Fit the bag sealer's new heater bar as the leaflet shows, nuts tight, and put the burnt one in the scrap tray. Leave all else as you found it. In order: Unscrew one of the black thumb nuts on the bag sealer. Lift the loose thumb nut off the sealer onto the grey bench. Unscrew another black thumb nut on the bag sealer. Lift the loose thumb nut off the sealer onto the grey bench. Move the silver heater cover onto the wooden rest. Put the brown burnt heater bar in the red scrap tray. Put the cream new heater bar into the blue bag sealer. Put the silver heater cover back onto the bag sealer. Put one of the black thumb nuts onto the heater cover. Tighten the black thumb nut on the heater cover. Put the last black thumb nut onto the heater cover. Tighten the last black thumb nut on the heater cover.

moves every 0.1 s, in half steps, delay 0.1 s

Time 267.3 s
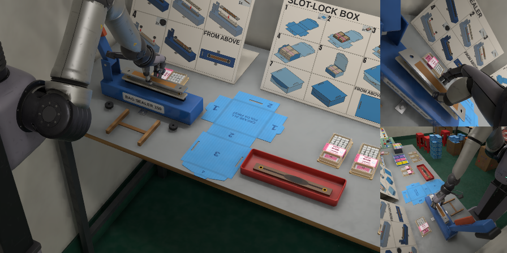C541 R465786626501600500548499588025t512521604i519559605m505559605r491536547e441681565

hold
hold
hold
R498500499
R498502499
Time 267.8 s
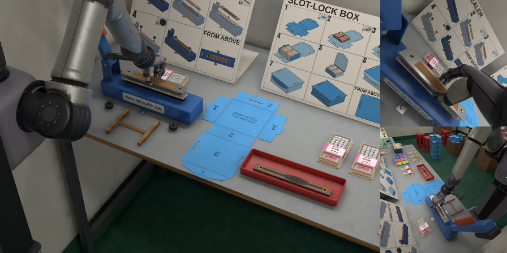C541 R464787626501600500548499588025t512521604i519558605m505558605r491536547e441681566

R499504497
R499506497
R499506497
R498506499
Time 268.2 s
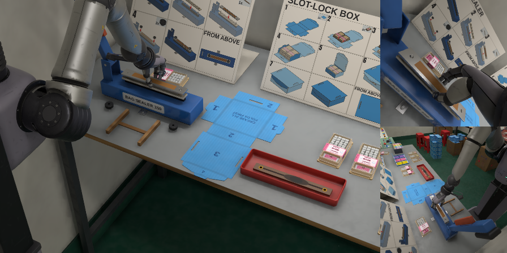C541 R464788626501600500548499588025t512521604i519558605m505559605r491536547e442682566

R498506499
R496506498
R496506498
R498506499
